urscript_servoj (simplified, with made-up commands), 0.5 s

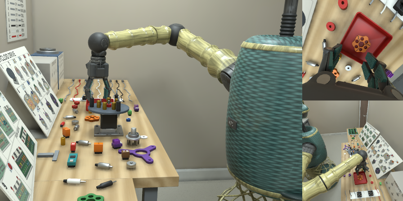R joints 144 70 38 115 -76 -84 -66, 615 -452 66, 1 -1 -100, -97 -22 0, 69. Torso joints 449. Camera 668 894 375, -21 -95 -23, -98 20 5
servoj([2.5190, 1.2296, 0.6642, 2.0124, -1.3275, -1.4667, -1.1602])
rq_move(99)
set_torso([0.449])

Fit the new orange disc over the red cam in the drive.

servoj([2.3739, 1.0360, 0.7793, 2.0289, -1.2670, -1.3486, -1.6301])
set_torso([0.450])
